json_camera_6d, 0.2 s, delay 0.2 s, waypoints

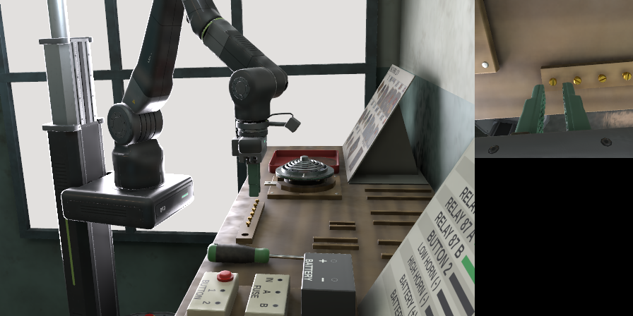R 38 68 1153, 4 97 23, -16 24 -96, 19. Base. Camera 378, -4 -97 -23
{"arm": {"position": [0.038, 0.068, 1.153], "rotation": [0.987, 0.000, -0.160, -0.156, 0.237, -0.959], "gripper": 0.019}, "base": [0.000, 0.000, 0.000]}

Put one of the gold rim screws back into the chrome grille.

{"arm": {"position": [0.038, 0.079, 1.156], "rotation": [0.987, 0.004, -0.164, -0.160, 0.240, -0.958], "gripper": 0.019}, "base": [0.000, 0.000, 0.000]}
